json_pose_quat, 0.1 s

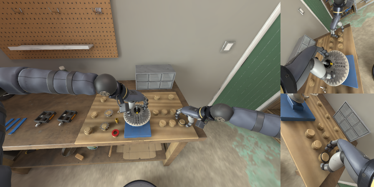R 465 -243 42, 2 2 -100, 82 58 3, 53, tips 15 13 124, 24 81 125, 6 81 125, -10 40 66, -21 39 59. L 437 27 167, 4 -2 -100, -54 84 -3, 70, tips 15 -3 124, 23 -87 125, 6 -89 126, -10 -41 62, -21 -40 56. Base. Camera 135 3 543, 75 3 -66, 3 -100 0
{"right": {"position": [0.465, -0.243, 0.042], "rotation": [0.006, 0.459, 0.888, 0.012], "gripper": 0.053, "thumb": [0.015, 0.013, 0.124], "index": [0.024, 0.081, 0.125], "middle": [0.006, 0.081, 0.125], "ring": [-0.010, 0.040, 0.066], "little": [-0.021, 0.039, 0.059]}, "left": {"position": [0.437, 0.027, 0.167], "rotation": [0.017, -0.282, 0.959, -0.013], "gripper": 0.070, "thumb": [0.015, -0.003, 0.124], "index": [0.023, -0.087, 0.125], "middle": [0.006, -0.089, 0.126], "ring": [-0.010, -0.041, 0.062], "little": [-0.021, -0.040, 0.056]}, "base": [0.000, 0.000, 0.000]}

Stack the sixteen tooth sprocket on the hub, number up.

{"right": {"position": [0.464, -0.243, 0.040], "rotation": [0.007, 0.459, 0.888, 0.010], "gripper": 0.052, "thumb": [0.015, 0.015, 0.124], "index": [0.024, 0.079, 0.125], "middle": [0.006, 0.079, 0.125], "little": [-0.021, 0.039, 0.058]}, "left": {"position": [0.437, 0.027, 0.168], "gripper": 0.078, "thumb": [0.015, 0.000, 0.124], "index": [0.023, -0.093, 0.125], "middle": [0.006, -0.092, 0.126], "ring": [-0.010, -0.041, 0.063], "little": [-0.021, -0.040, 0.057]}}
